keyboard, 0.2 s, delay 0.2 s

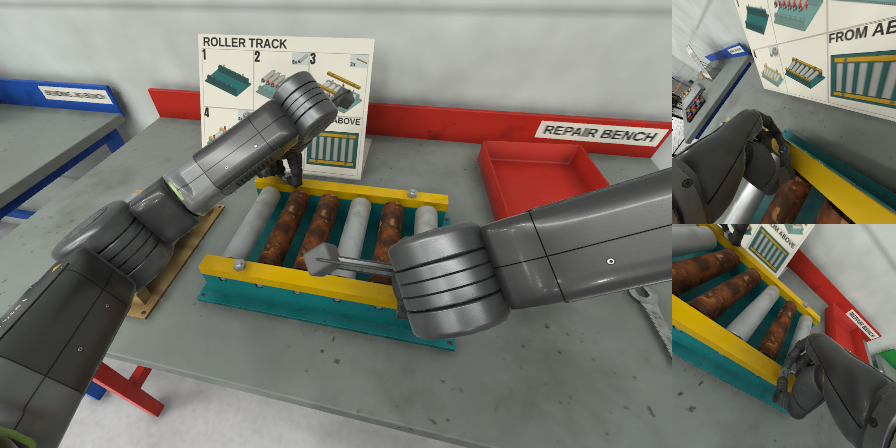R 84 388 239, 1 100 0, 23 0 97, 5, tips 18 33 106, 18 60 108, 6 45 63, -10 43 56, -22 42 51. L -114 388 506, 0 100 1, 72 0 -69, 5, tips 18 -33 106, 18 -61 108, 6 -45 63, -10 -43 56, -22 -41 51. Base. Camera 456, -2 71 70, 100 3 0

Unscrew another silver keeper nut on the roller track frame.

R> d1 q11 x5 L> r1 q11 x5
